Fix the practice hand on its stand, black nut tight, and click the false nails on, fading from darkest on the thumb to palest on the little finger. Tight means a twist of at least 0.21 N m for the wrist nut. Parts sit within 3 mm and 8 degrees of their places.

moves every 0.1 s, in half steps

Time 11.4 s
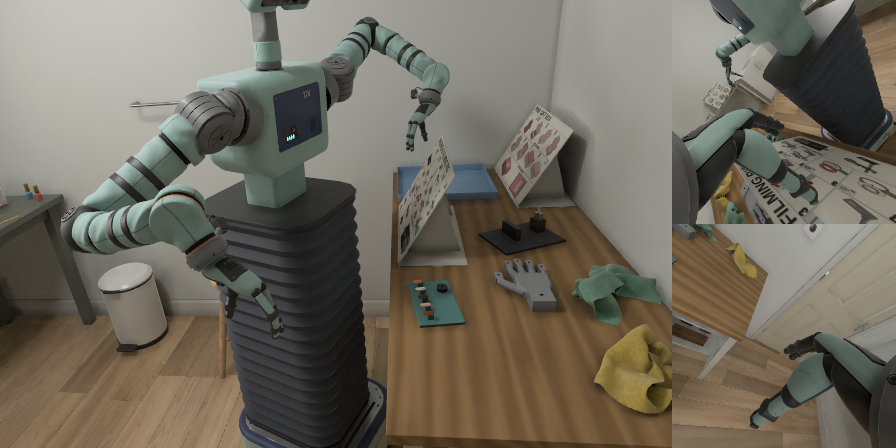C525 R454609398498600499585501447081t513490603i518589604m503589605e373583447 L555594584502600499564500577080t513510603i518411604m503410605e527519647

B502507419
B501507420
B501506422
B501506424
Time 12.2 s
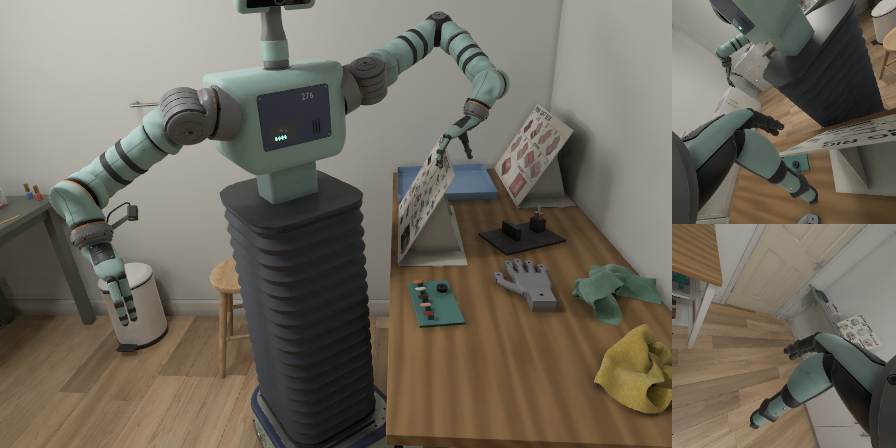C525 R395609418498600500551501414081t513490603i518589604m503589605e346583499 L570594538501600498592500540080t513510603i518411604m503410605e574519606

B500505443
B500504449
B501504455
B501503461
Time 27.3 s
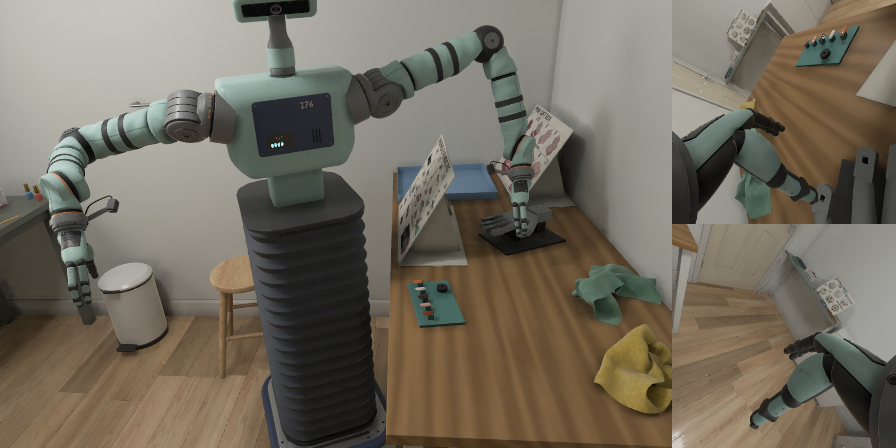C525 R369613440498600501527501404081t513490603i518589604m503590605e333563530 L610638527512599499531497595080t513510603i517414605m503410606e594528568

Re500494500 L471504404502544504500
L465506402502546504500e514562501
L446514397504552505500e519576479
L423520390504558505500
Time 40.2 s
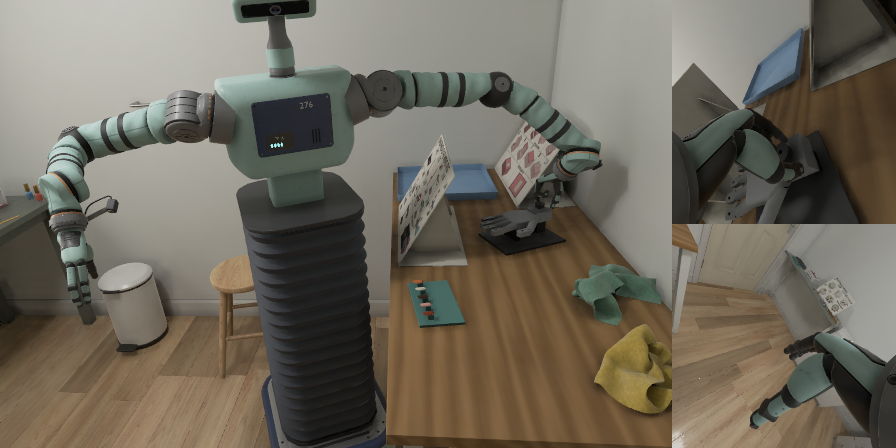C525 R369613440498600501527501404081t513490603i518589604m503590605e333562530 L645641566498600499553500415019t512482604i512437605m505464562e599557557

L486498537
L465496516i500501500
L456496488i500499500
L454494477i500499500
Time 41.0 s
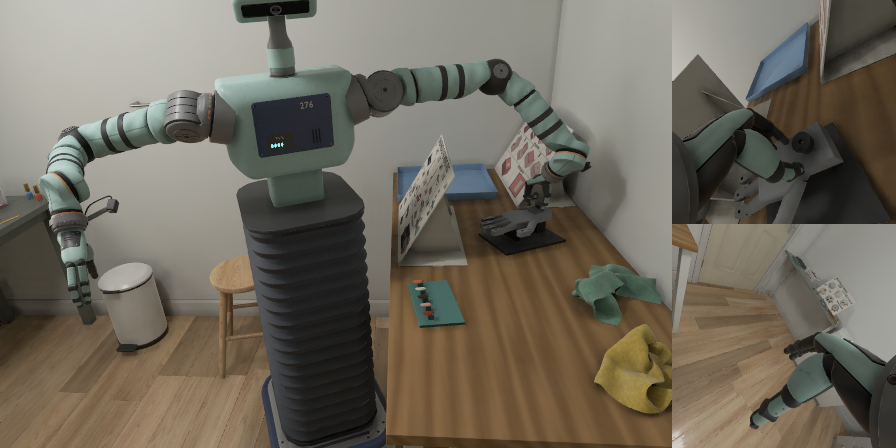C525 R369613440498600501527501404081t513490603i518589604m503590605e333562530 L637641563499600499553500415018t512482605i513439605m505464562e599549561

L540498511
L544498522
L542498525i501505500
L515500529i502508500
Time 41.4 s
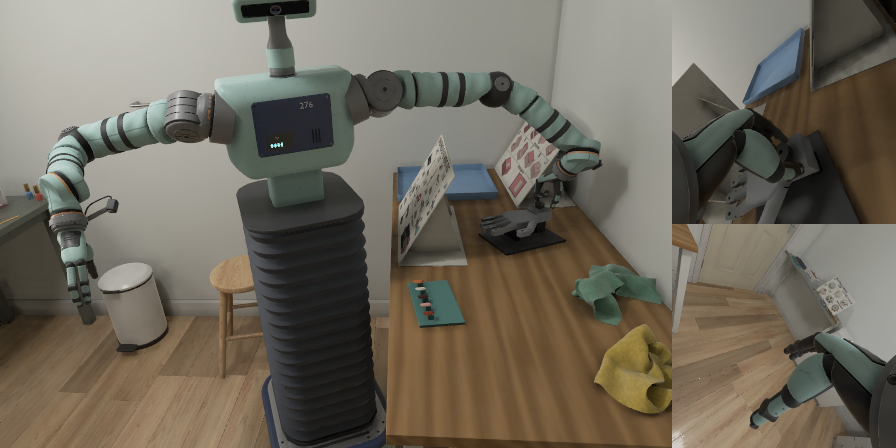C525 R369613440498600501527501404081t513490603i518589604m503590605e333562530 L645641566499600499553500415020t513482604i512436606m505464562e599556558

L486500535i501503500
L466496514
L456494488
L453494479
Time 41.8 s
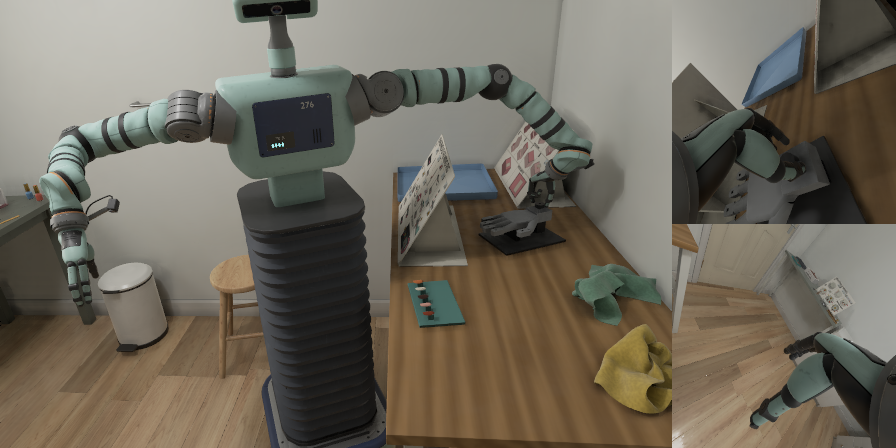C525 R369613440498600501527501404081t513490603i518589604m503590605e333562530 L640642569500600499553500415021t517485605i513439606m505464562e599550562

L456496476t495497500i499499500
L480496470t494493499
L514496465
L533498487t500499500
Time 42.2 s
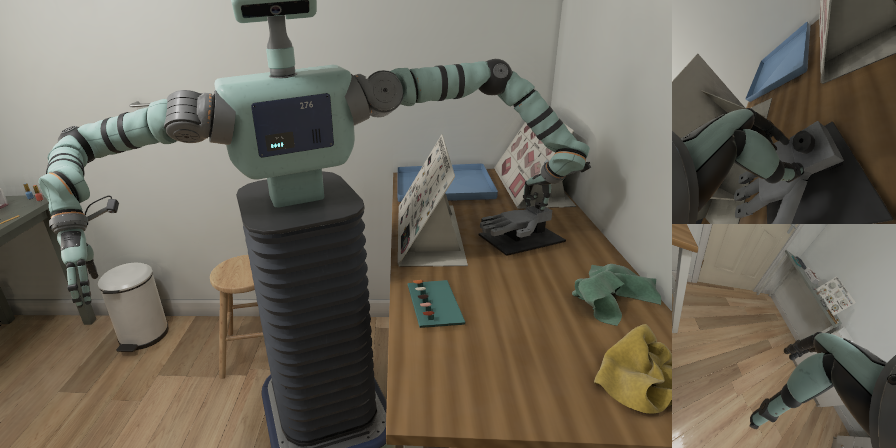C525 R369613440498600501527501404081t513490603i518589604m503590605e333562530 L636641563499600499553500415018t512482604i512439606m505464562e599549561

L541500512
L544500522
L542498525i502505499
L515500532i502507499
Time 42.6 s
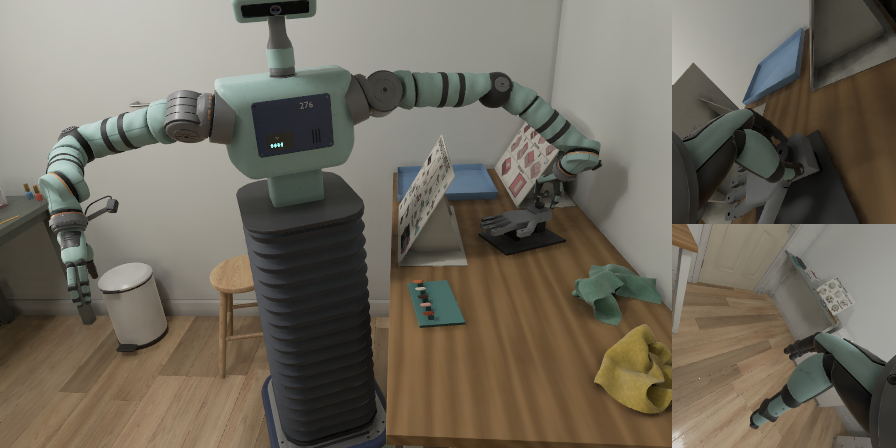C525 R369613440498600501527501404081t513490603i518589604m503590605e333562530 L645641567498600499553500415020t512483605i512437606m505464562e599557558

L486500535
L466496514i500501500
L456492488
L453494479i499499501
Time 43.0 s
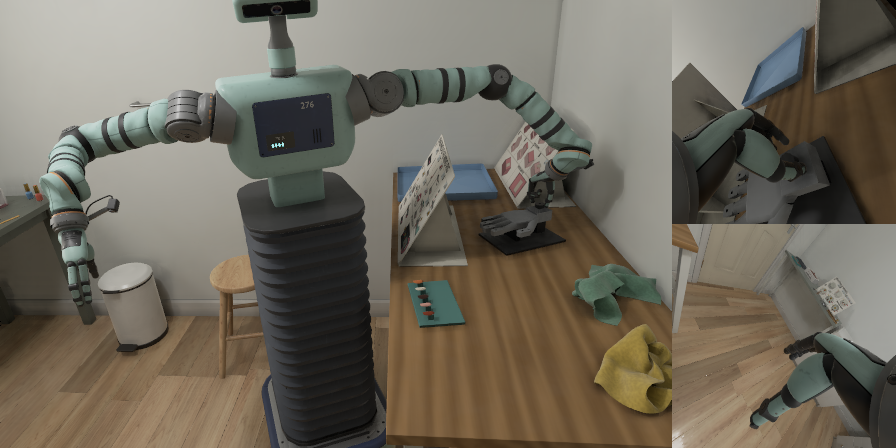C525 R369613440498600501527501404081t513490603i518589604m503590605e333562530 L640642569500600499553500415021t517486605i513439605m505464562e599550562

L453496479
L469496488t494492499
L487496497i500501500
L497496500t500498500
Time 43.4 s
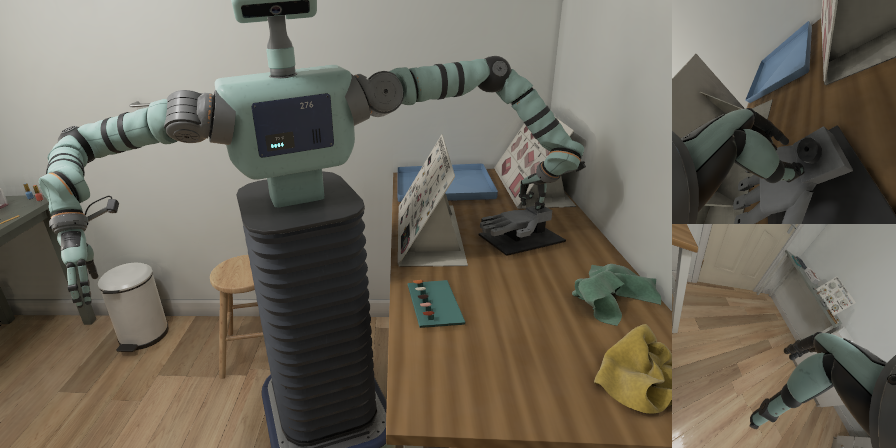C525 R369613440498600501527501404081t513490603i518589604m503590605e333562530 L633642567499600499553500415019t512482604i512438606m505464562e598546563

Lt501500500
hold
hold
hold
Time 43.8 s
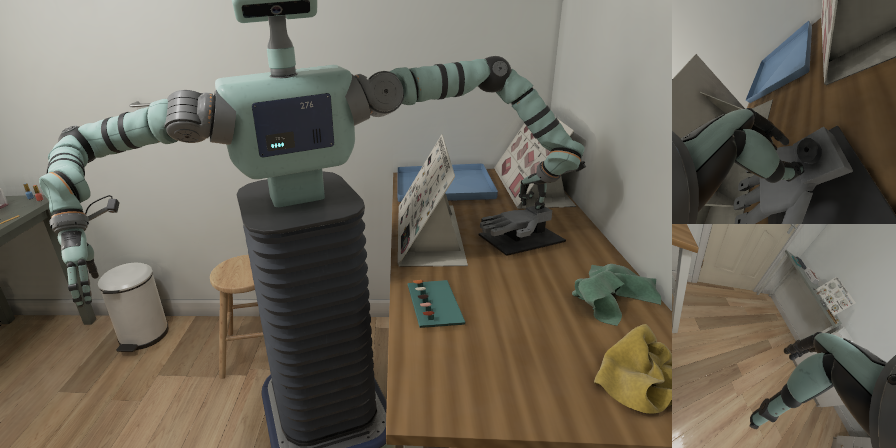C525 R369613440498600501527501404081t513490603i518589604m503590605e333562530 L634642567499600499553500415018t513482605i512439606m505464562e598546563

L500498500
hold
hold
L510496480e502506484
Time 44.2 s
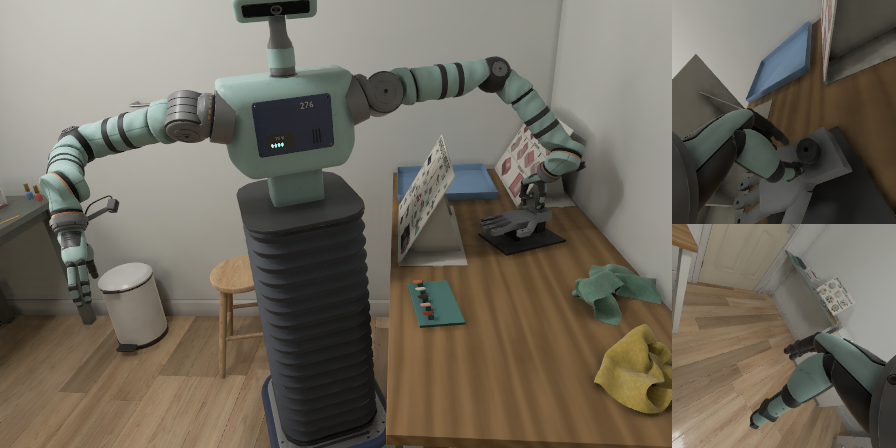C525 R369613440498600501527501404081t513490603i518589604m503590605e333562530 L634642566499600499553500415018t513482605i512439606m505464562e598547563

L524496466
L535498484
L540500511
L544500522498500499500
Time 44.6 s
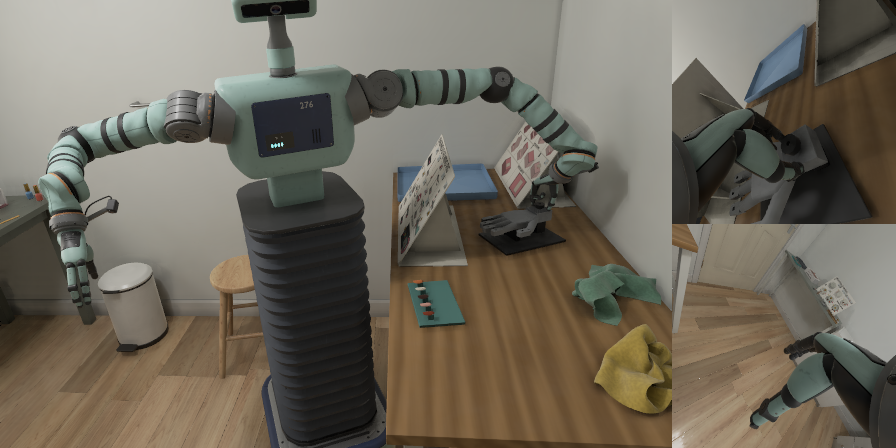C525 R369613440498600501527501404081t513490603i518589604m503590605e333562530 L642642564498600499553500415021t513482605i511433606m505464562e599552559

L544498524i502505499
L518500532i502508499
L487500536
L468496515i500501500
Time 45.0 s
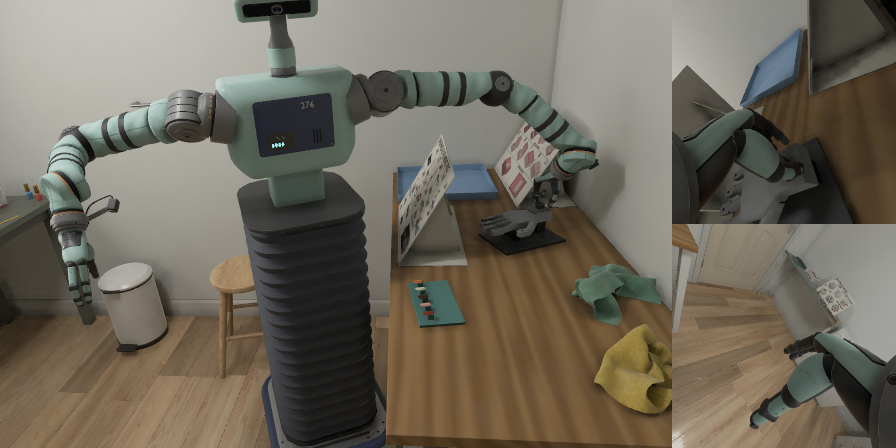C525 R369613440498600501527501404081t513490603i518589604m503590605e333562530 L644642571499600499553499415018t513482604i513440605m505464562e599555560

L457494490i500499500
L453494479
L456496476
L482496468t494494499
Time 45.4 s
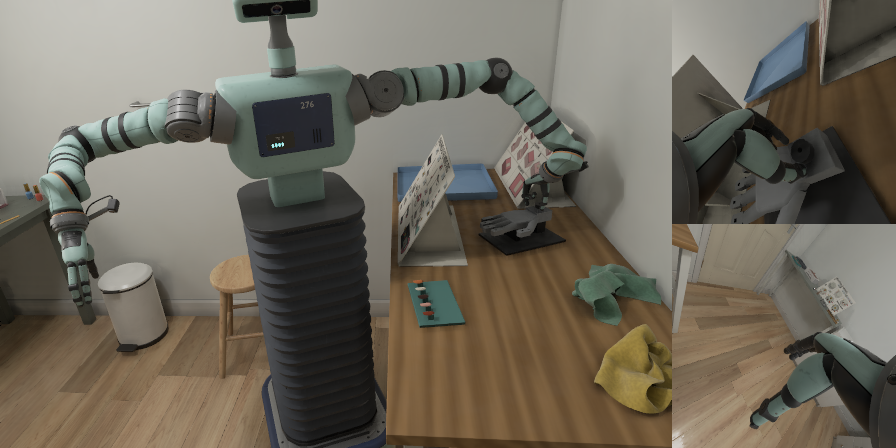C525 R369613440498600501527501404081t513490603i518589604m503590605e333562530 L635642566500600499553499415021t514484605i513439605m505463562e599547562

L513494464
L531496486t500499500
L540498511
L544498522
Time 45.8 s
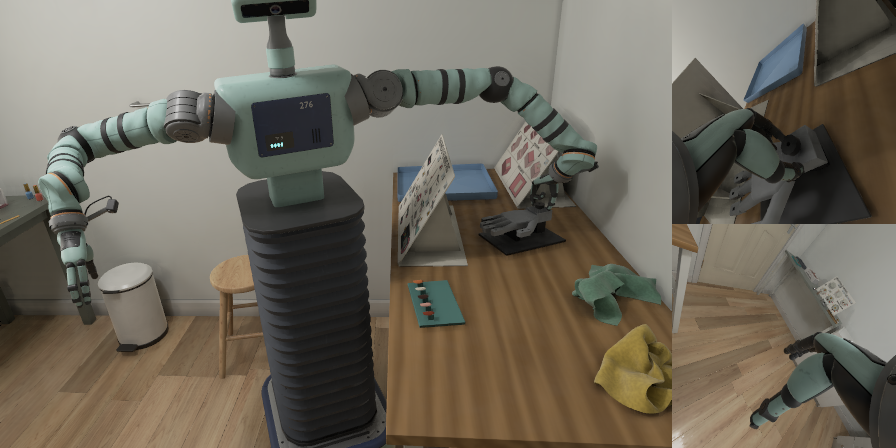C525 R369613440498600501527501404081t513490603i518589604m503590605e333562530 L642641564499600499553500415022t513483604i512432605m505463562e599552559

L544498524i501506500
L517500531i501508500
L486500535i500503500
L466496514
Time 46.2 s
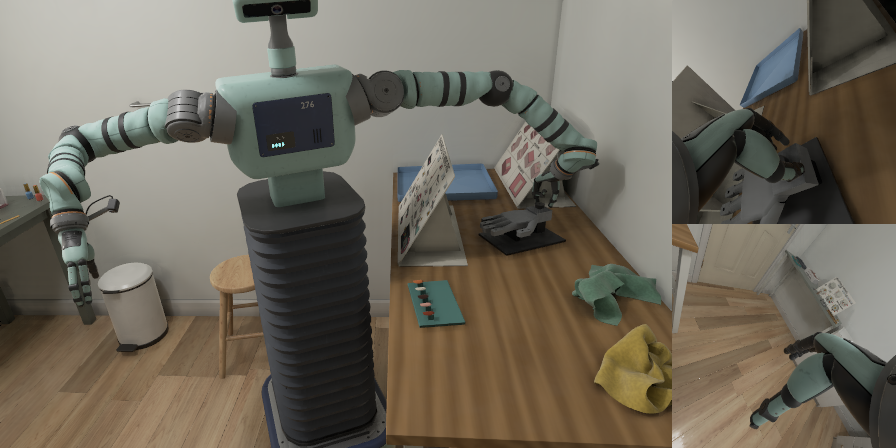C525 R369613440498600501527501404081t513490603i518589604m503590605e333562530 L644642571499600499553499415018t513483605i513440605m505463562e599555560

L455494490i500499500
L452494480
L456494476
L480494470t495493499
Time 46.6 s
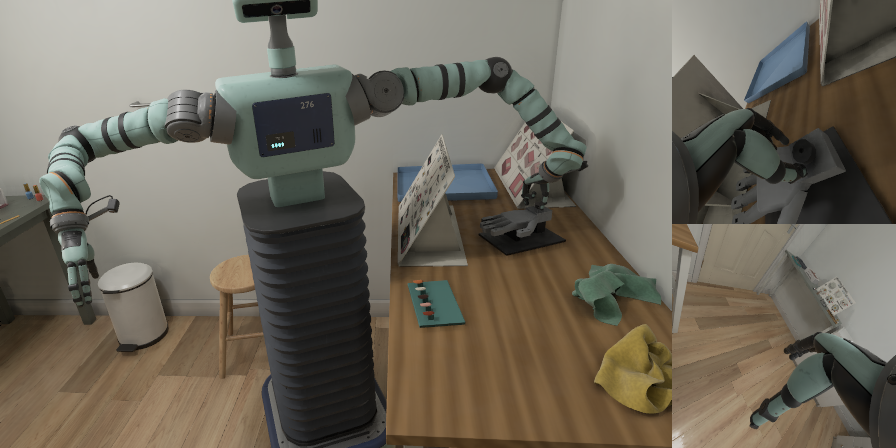C525 R369613440498600501527501404081t513490603i518589604m503590605e333562530 L635641566500600499553499415021t514485605i513439605m505463562e599547563

L511496466t497495499
L531498486t499498500
L541498512
L546498523t501501500
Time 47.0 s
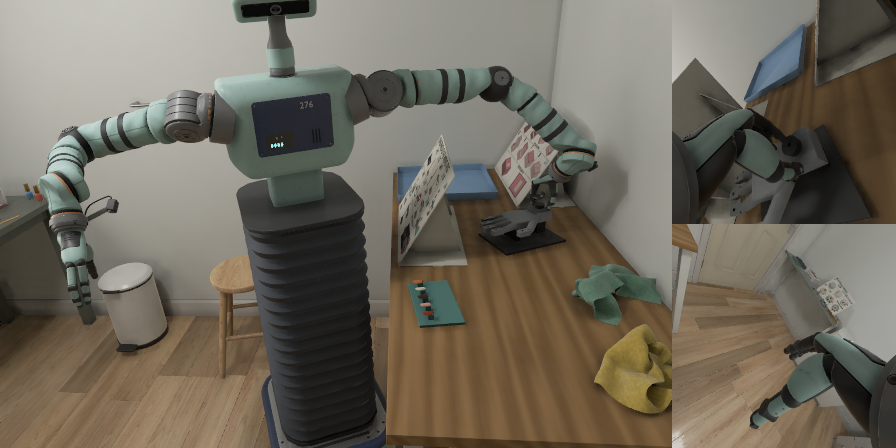C525 R369613440498600501527501404081t513490603i518589604m503590605e333562530 L642641565499600499553500415021t512482605i512433606m505463562e599552560

L543498523i501505500
L517500531i501507499
L486498537i500503499
L466496514i500501500
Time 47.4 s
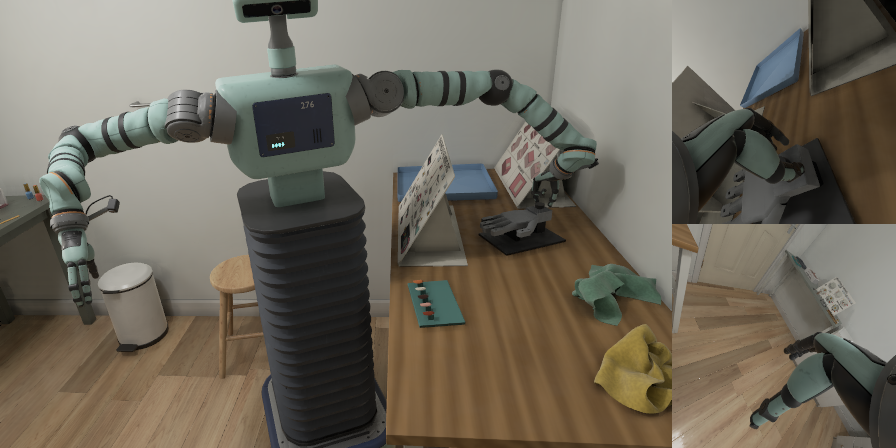C525 R369613440498600501527501404081t513490603i518589604m503590605e333562530 L644642571499600499553499415018t513483604i513440605m505463562e599554561

L456494488i500499500
L453494479
L456498476t495497500
L482498468t494492499
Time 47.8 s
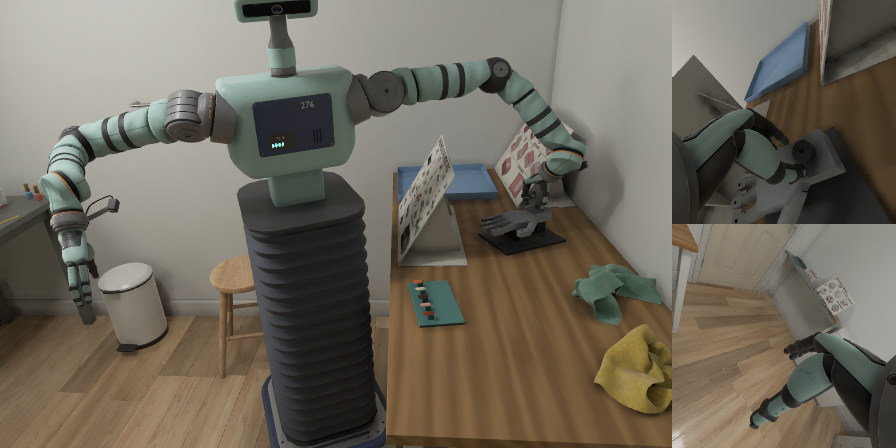C525 R369613440498600501527501404081t513490603i518589604m503590605e333562530 L635642566500600499553499415021t513485605i513439605m505463562e599547563

L513498464
L532498485t500498500
L541498512t501500500
L546498523
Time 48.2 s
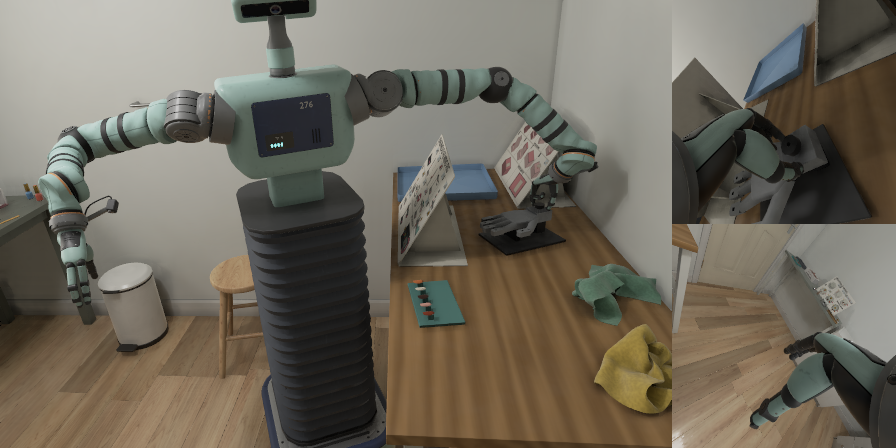C525 R369613440498600501527501404081t513490603i518589604m503590605e333562530 L642642565499600499553500415021t513482604i511433605m505463562e599553560

L544498524
L517500531i501507500
L486500535i500503500
L466496514i500501500
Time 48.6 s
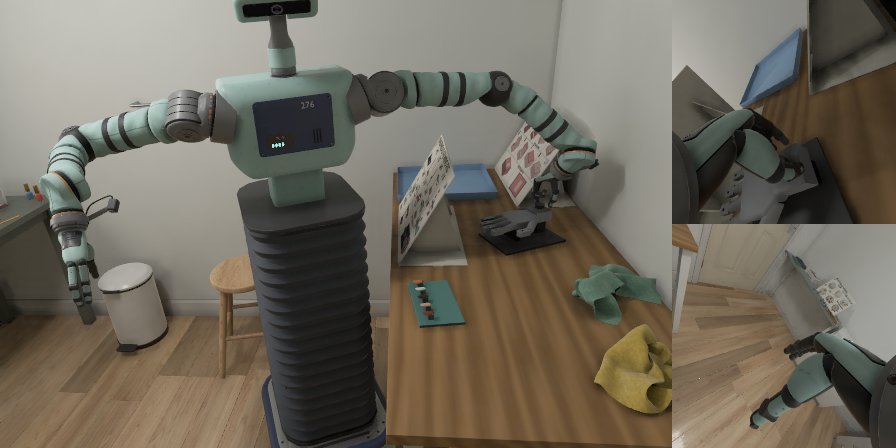C525 R369613440498600501527501404081t513490603i518589604m503590605e333562530 L644642571499600499553499415018t513482604i513439605m505463562e599555561

L456494488
L452496478i500499500
L453498479t496498500
L469496488t494494500
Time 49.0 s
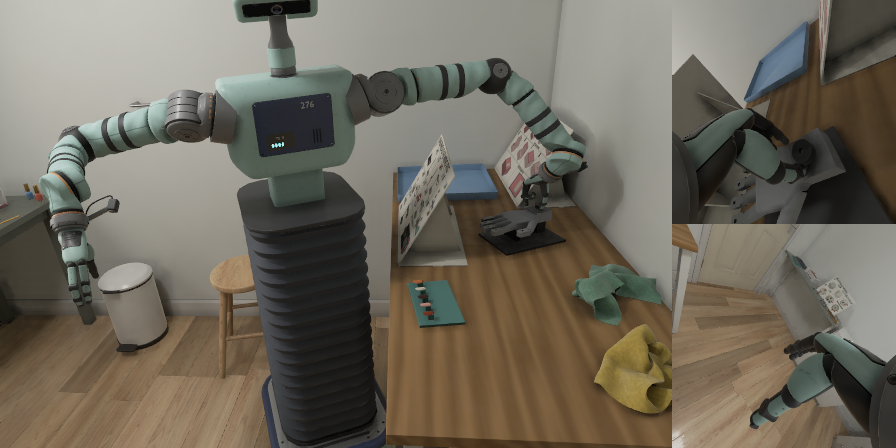C525 R369613440498600501527501404081t513490603i518589604m503590605e333562530 L635642566500600499553499415021t514485605i513439605m505463562e599547563

Lt497495500
Lt499499500
hold
L502498497
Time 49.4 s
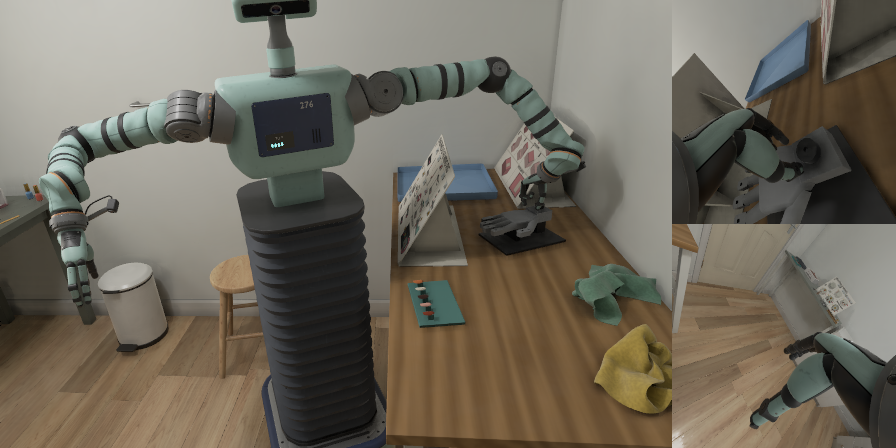C525 R369613440498600501527501404081t513490603i518589604m503590605e333562530 L634642566499600499553499415018t512482605i513439605m505463562e598547563

L510498480t501500500
L523498467
L532498485
L540498511
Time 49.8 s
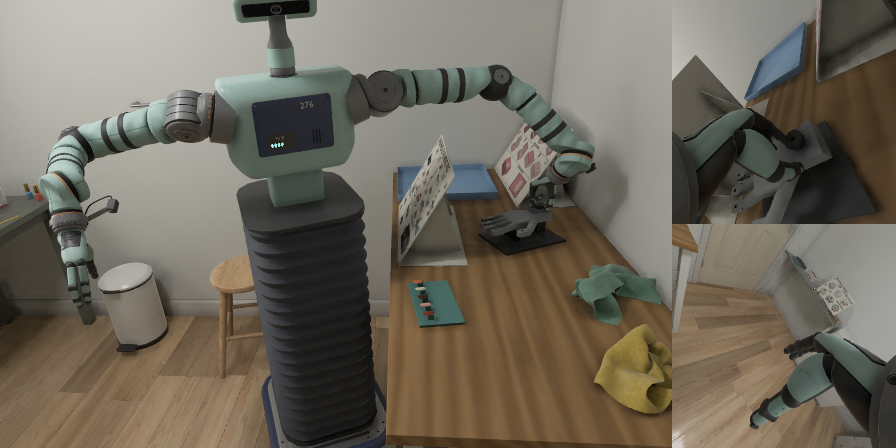C525 R369613440498600501527501404081t513490603i518589604m503590605e333562530 L640642563498600499553500415020t513482605i512436605m505463562e599551560

L544498524
L543498526i502506500
L517500533i502508500
L486500537i500503500
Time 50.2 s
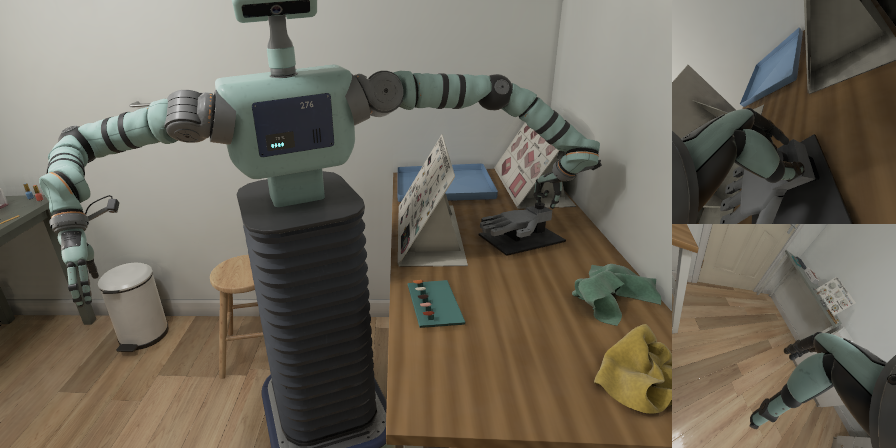C525 R369613440498600501527501404081t513490603i518589604m503590605e333562530 L645643570499600499553499415018t513482605i513439605m505463562e599557559

L467496513
L457496487i500499500
L453496479i500499500
L455498473
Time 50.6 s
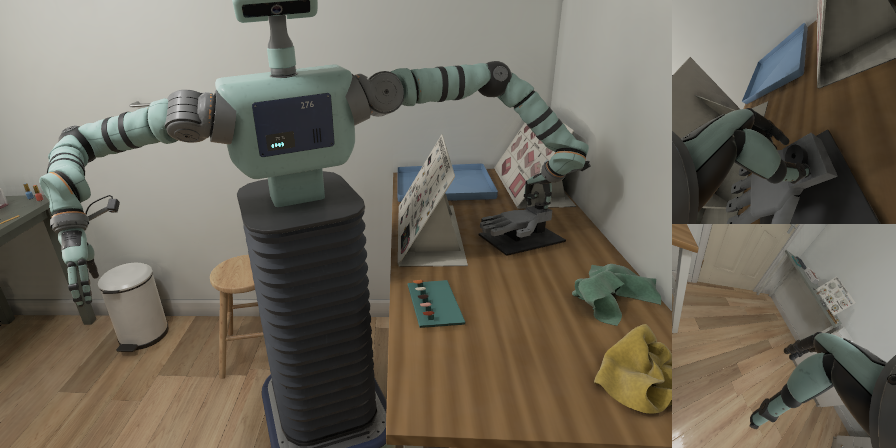C525 R369613440498600501527501404081t513490603i518589604m503590605e333562530 L637643567500600499553499415024t516488605i513439605m505463562e599549563

L480498467t494493499
L511496466
L531496486t499499500
L540498511
